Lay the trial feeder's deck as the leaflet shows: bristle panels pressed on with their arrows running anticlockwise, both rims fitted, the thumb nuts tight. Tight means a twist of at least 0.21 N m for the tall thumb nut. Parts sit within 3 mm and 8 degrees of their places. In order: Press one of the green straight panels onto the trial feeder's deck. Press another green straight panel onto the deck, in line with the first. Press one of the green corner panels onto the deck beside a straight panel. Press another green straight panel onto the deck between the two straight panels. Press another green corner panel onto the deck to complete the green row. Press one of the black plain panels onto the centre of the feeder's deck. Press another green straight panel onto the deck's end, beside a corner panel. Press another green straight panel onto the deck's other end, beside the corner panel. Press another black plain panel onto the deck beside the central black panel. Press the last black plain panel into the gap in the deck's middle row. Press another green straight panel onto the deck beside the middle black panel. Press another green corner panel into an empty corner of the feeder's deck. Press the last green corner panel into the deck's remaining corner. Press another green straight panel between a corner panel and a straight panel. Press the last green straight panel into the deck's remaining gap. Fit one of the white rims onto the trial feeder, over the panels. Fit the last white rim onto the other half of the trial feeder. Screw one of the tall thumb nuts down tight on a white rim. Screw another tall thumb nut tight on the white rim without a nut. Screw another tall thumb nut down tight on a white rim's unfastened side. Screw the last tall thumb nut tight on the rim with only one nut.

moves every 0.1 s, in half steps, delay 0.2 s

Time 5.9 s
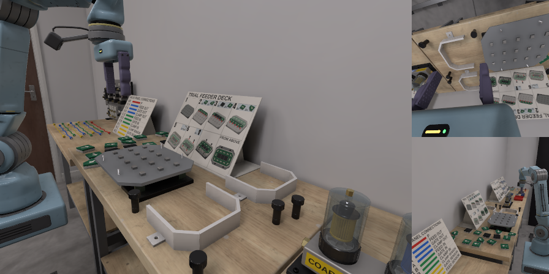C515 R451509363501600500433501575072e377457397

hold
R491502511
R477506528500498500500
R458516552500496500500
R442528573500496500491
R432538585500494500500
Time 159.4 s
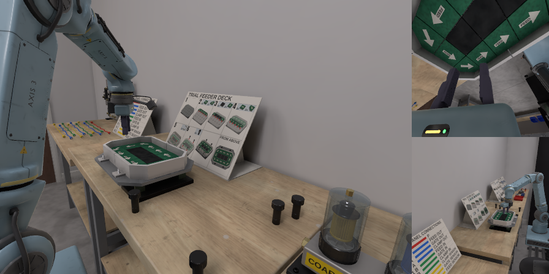C515 R438544412501600501512501401038e434470336

R538502385499574501500
R538508385499572501500
R538512387497570500500
R540516389497572500500
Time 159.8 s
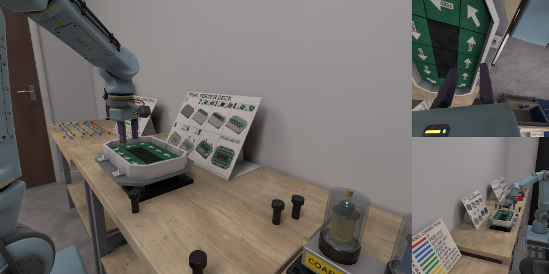C515 R447545386500600501457501410038e429466314

R535532399497564500500
R529558416497554500500
R519572445499536499500
R509568475499516499500
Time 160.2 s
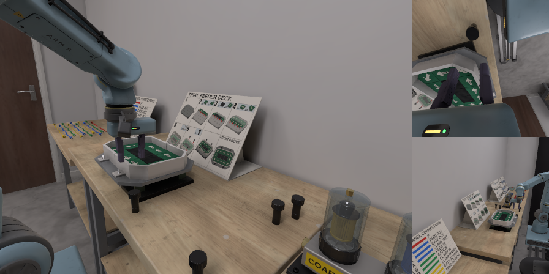C515 R454550363500600500419500442038e422466298

R501546496
R501520501
R499504499
R500500500
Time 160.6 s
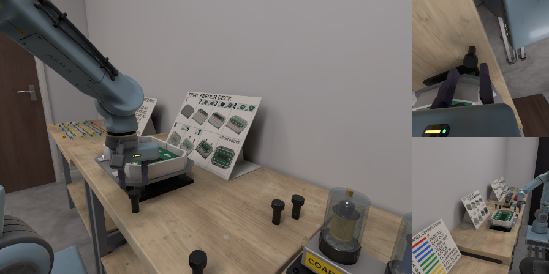C515 R456563358500600500412500452038e423466300

hold
R501504501
R503512506
R503520506
R501524504
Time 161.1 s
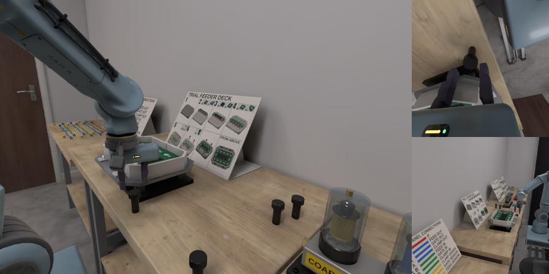C515 R456563358500600500412500452038e423466301

R500524500
R500524500
R500518500
R500510500
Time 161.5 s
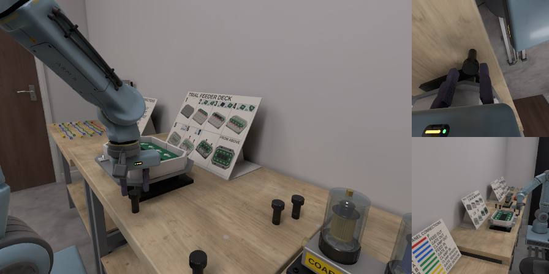C515 R457568359500600500412500452038e426466305

R500502500500500500462
R504500501
R506500503
hold
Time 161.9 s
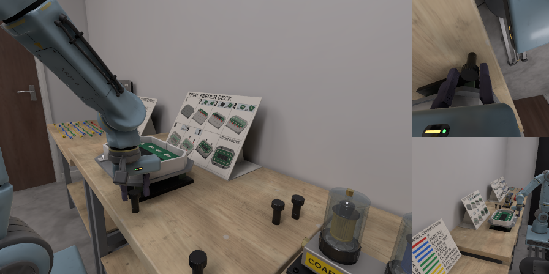C515 R457571359500600500412500452031e427466307

hold
hold
hold
hold
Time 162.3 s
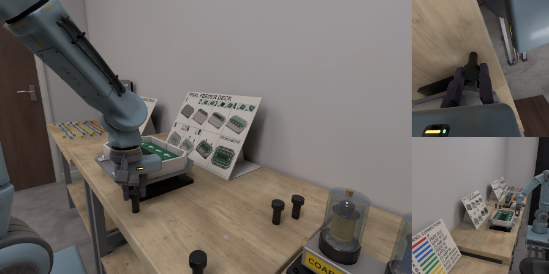C515 R458571360500600500412500452026e427466307

R503480497501498501500
R504456496501490501500
R500428500500468500500
R494410511500444500500
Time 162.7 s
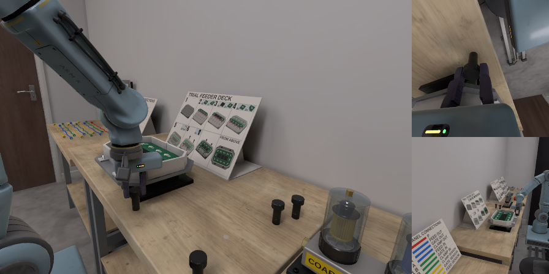C515 R458568359499600500413500450026e426466306

R486410522500426500500
R478422532500412500500
R474436539499404501500
R470448543500402503500
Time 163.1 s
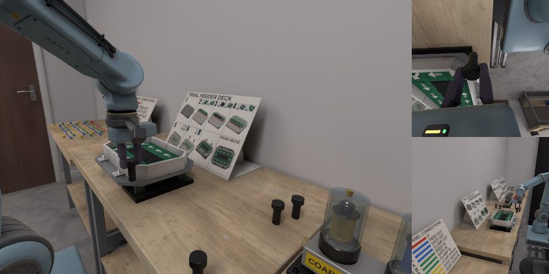C515 R456549362500600500444500417026e422466296

R468466545500402503500
R465482545501400501500
R468514545501406501500
R471542539501418501500
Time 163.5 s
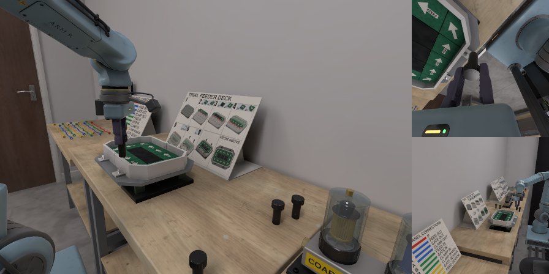C515 R449539372500600500517500401026e424466297

R483554525500448500500
R493548510500478500500
R499528501
hold
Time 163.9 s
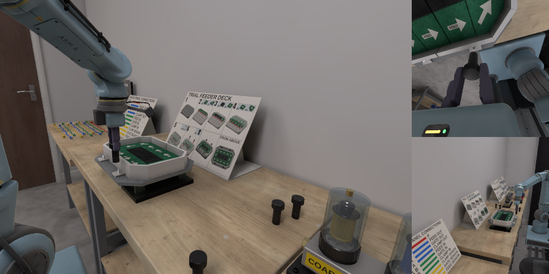C515 R444548379500600499562499422026e427466305

hold
hold
R504504501
R507506502
R504510501
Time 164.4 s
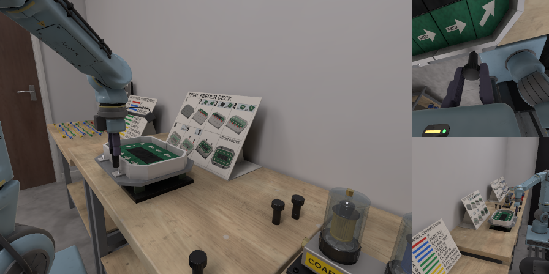C515 R444550379500600500563500422026e427466307

R501510501
R500512500
R500512500
R499512499
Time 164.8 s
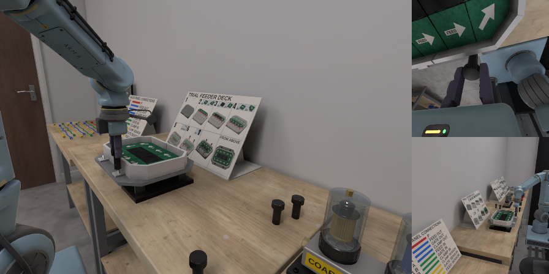C515 R445552379500600499563500422026e428466308

R497510500
R497506500501504501500
R496506499501514501500
R494506497500540500500
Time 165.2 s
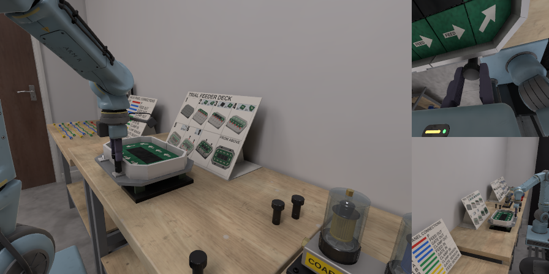C515 R445554379500600500562500422026e428465309

R492506497500564500500
R490506498500580500500
R489506500499590499500
R487506501499596499500
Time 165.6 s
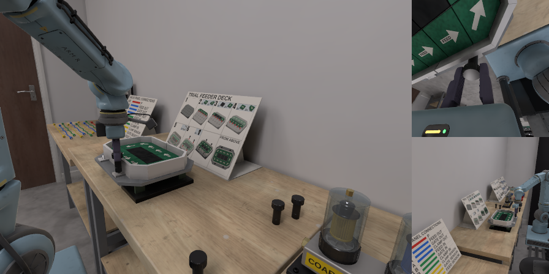C515 R444554379500600500538500408026e428466308

R489506503499596499500
R489506505499594499500
R490506507499596499500
R491506508499596499500
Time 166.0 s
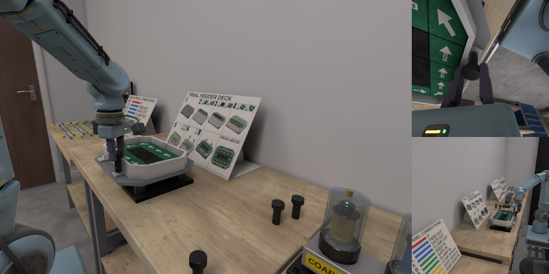C515 R441554379500600501461501408026e427466308

R493506510497596500500
R494506508497594500500
R496506510497594500500
R498506510497594500500
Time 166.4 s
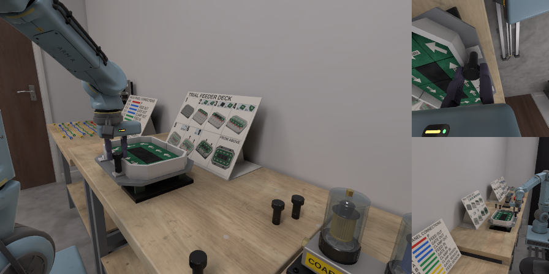C515 R440554381500600501410500457026e427466309

R500506511497594500500
R501506510497598500500
R504506510497600500500
R506506509497602500500
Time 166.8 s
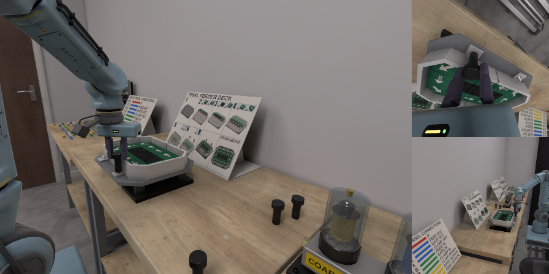C515 R440554383500600501401500517026e427466311

R507506507499600499500
R507506504499600499500
R508506503499600499500
R510506502499602499500
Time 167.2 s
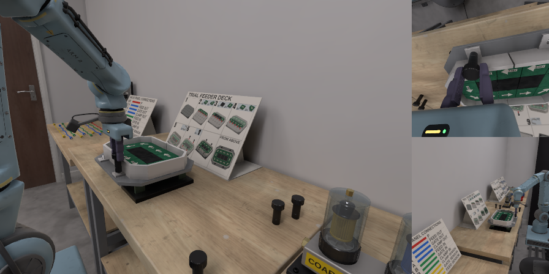C515 R441554385500600500440500580026e428466313

R510506499497602500500
R510506496497604500500
R509506494497604500500
R507506493497606500500
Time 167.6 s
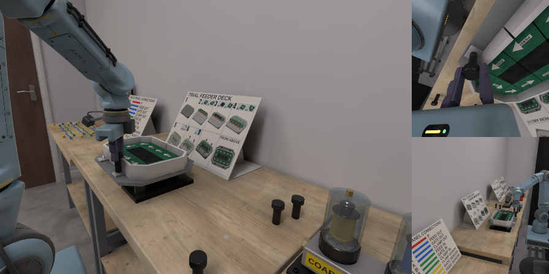C515 R443554385500600501511499599026e429466314

R506506492497604500500
R504504490497602500500
R502504490497596500500
R499504490497584500500
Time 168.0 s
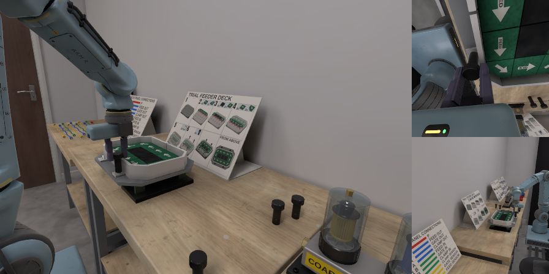C515 R446554384500600501578500563026e428466313

R499504493499564501500
R499504496499532501500
hold
hold
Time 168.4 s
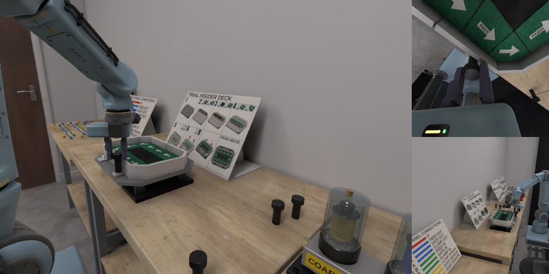C515 R446554382500600501600500506026e428466312

R500498500499500501511
R501494501
R504492501500496500500
R506496503500488500500
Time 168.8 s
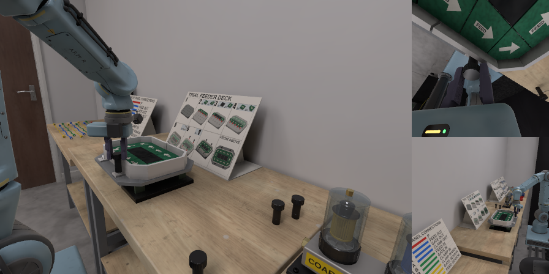C515 R446554382500600500600500502028e428466312

R504500504500464500500
R500500508500436500500
R496500513500416500500
R494500514500406500500
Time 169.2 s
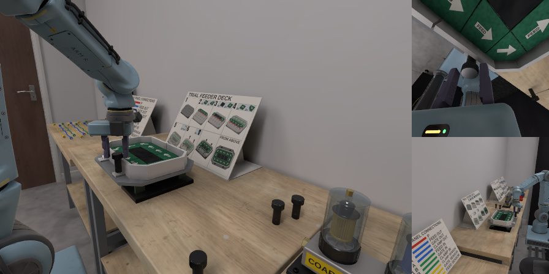C515 R447553382500600500599500515037e428466312

R490500513500400500500
R487500510501398501500
R486502508500396503500
R484500504499394501500
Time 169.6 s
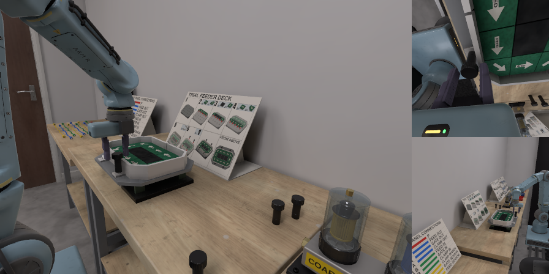C515 R446553385500600500566500575037e429466314

R484500501500398500500
R484500498500398500500
R487500496500400500500
R487500493501400501500
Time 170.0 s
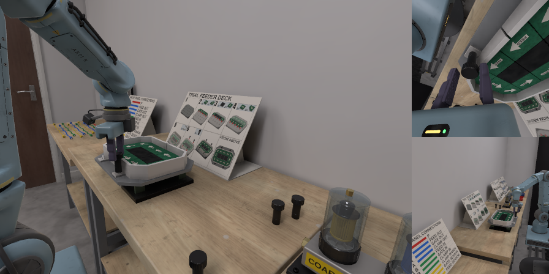C515 R442553386500600500493500600037e429466315

R487500490501402501500
R490500490500402500500
R493500487500400500500
R495500486501402501500
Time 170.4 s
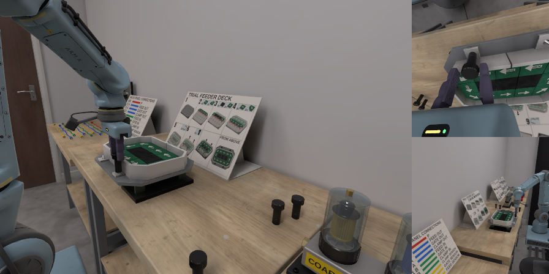C515 R440553385500600500426500568037e428466313

R497500486501404501500
R500500486500406500500
R504500487500406500500
R506500486501404501500
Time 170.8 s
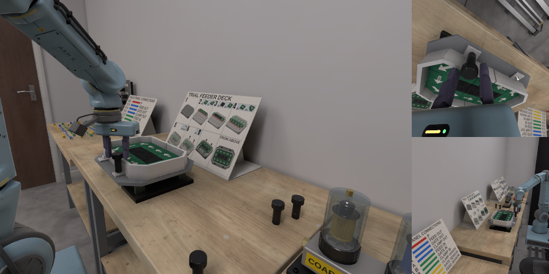C515 R438553382500600500400500499037e427466310

R507500487501404501500
R510500490500406500500
R511500492500408500500
R513500493501410501500
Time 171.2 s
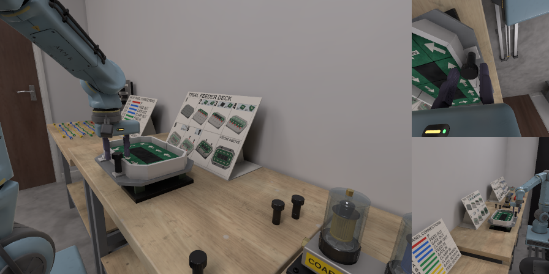C515 R439553379500600500426500433037e426466307

R513498496501410501500
R514500500500410500500
R513500502500408500500
R514500503501408501500
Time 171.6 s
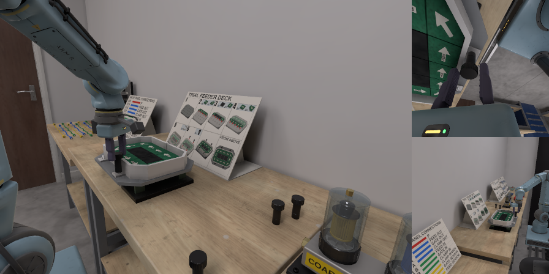C515 R442553378500600500486500401037e426466306

R513500504501416501500
R508500506500430500500
R503500506500456500500
R497500506500480500463
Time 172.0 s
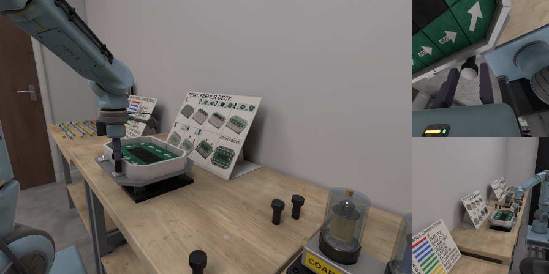C515 R445553378500600500552500414037e427466307

hold
R497502503
R500502500500504500500
R500502500500514500500
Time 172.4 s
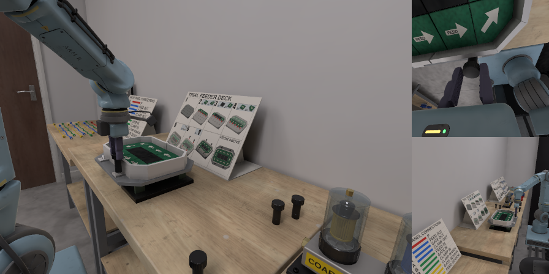C515 R445553379500600500568500427027e428466308

R497502497500540500500
R494502497500564500500
R493502496500582500500
R492502497500592500500
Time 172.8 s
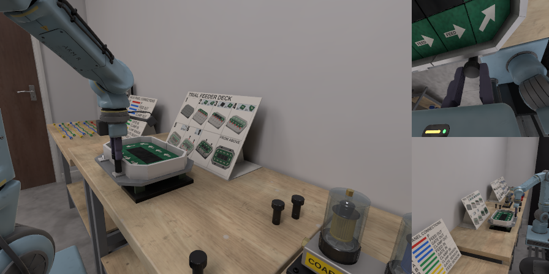C515 R444553379500600500557500418026e428466308

R490502498499596499500
R490502501499598499500
R491502503499596499500
R491502503499596499500
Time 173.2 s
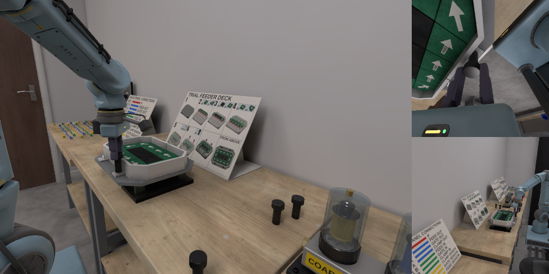C515 R442553379500600500486500401026e427466307

R493502504499598499500
R494502506499596499500
R496502507499596499500
R497502508497596500500
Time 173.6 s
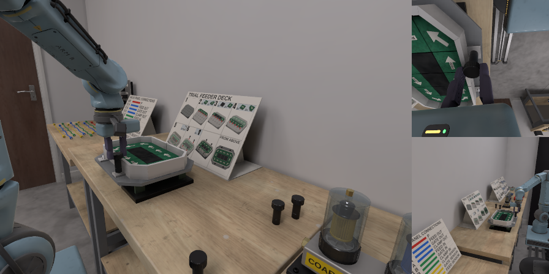C515 R440553380500600501423501436026e426466308

R498502507497598500500
R500502508499596499500
R501502507499598499500
R504502507499598499500
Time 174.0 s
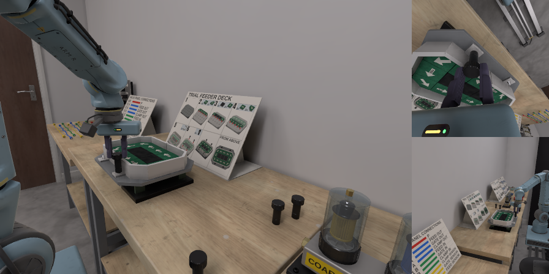C515 R440553382500600500400500494026e427466310

R506502506497600500500
R506502506497602500500
R507502504497600500500
R508502503497602500500
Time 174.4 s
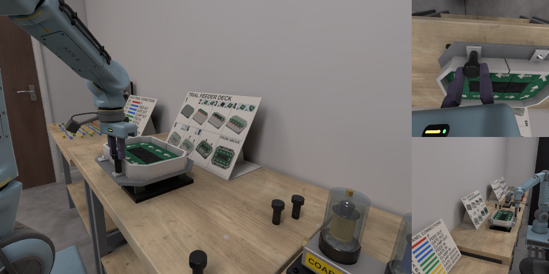C515 R441553384500600501428500570026e428466313

R510502502497602500500
R510502499497602500500
R509502497497600500500
R510502496497600500500
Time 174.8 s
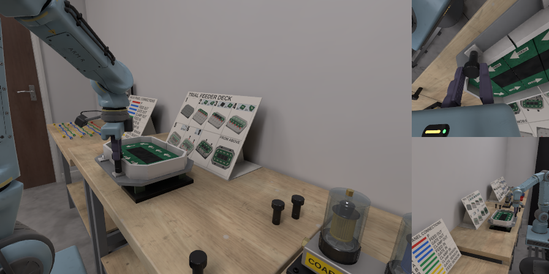C515 R443553385500600501487499599026e428466314

R509502494497600500500
R507502493497600500500
R506502492497594500500
R503502492500584500500
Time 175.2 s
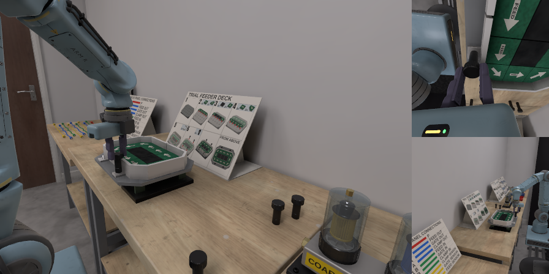C515 R445553384500600500559500580026e428466313

R503502494500566500500
R500502497499532501500
R500502500500508500500
hold
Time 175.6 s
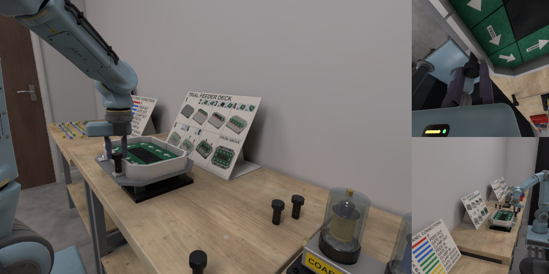C515 R446553383500600500595500530026e428466312

hold
R501500501500498500511
R503500503
R504500504500496500500
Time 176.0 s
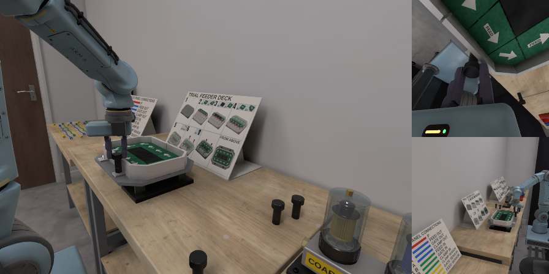C515 R446553383500600500596500526026e428466312

R504500504500488500500
R501500504500464500500
R497500508501438501500
R493500510501418501500
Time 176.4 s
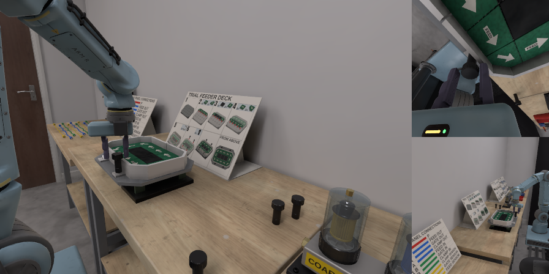C515 R447553383500600500594500534037e428466313

R491500511500404500500
R487500510500398500500
R484500507500396500500
R484500504500396500500
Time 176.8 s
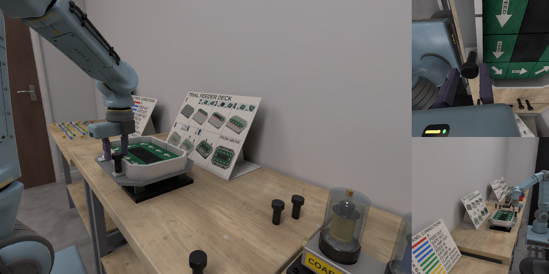C515 R445553386500600500554500584037e429466314

R486500500501398501500
R486500497500400503500
R486500494500402500500
R487500493500400500500
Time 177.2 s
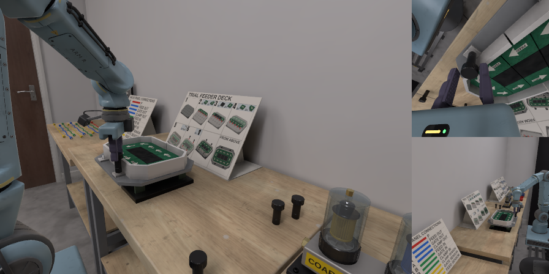C515 R442553386500600500478500598037e428466315

R490500490500402500500
R492500489500402500500
R493500487501402501500
R495500486501400501500
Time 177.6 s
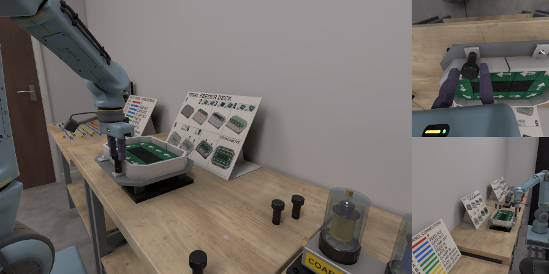C515 R439553384500600500413500549037e427466312

R500500486500404500500
R500498486500406500500
R503498486501406501500e504500485
R506500486501404501500
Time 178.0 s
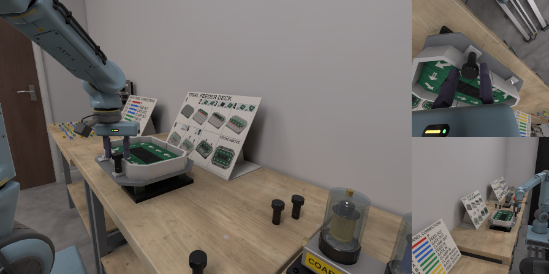C515 R439553381500600500401500486037e426466310

R509502489500402500500
R510500490500404500500
R513500493501406501500
R514500495501406501500
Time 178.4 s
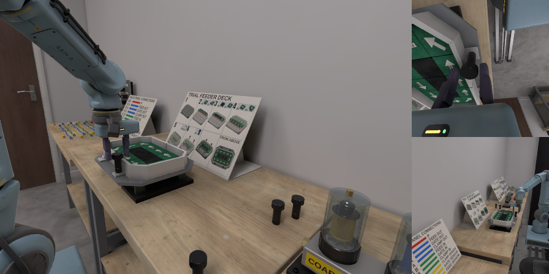C515 R440553379500600500435500424037e427466307

R514500497500404500500
R513500499500406500500
R513500502501408501500
R513500504501412501500
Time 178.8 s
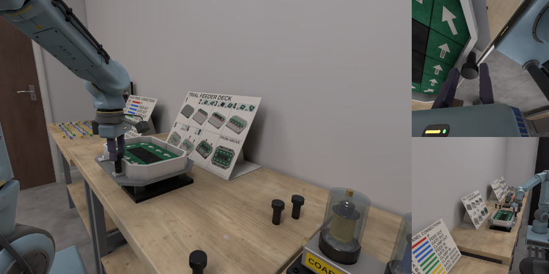C515 R443553378500600500502500400037e427466307

R511500506500420500500
R506500506500444500500
R500500506500472500463
R497500506500490500500
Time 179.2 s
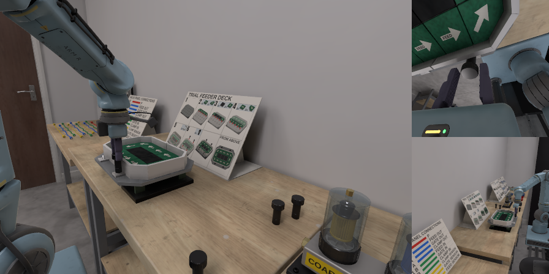C515 R445553379500600500563500422037e428466308

hold
R499500501500502500500
R499500501500506500500
R496500499500526500500
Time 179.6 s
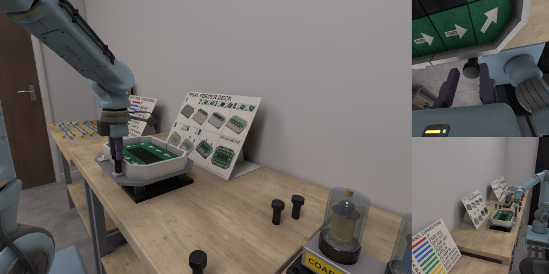C515 R445553379500600500566500425036e428466309

R494500497500552500500
R492500497500574500500
R490500496500588500500
R490500498500592500500
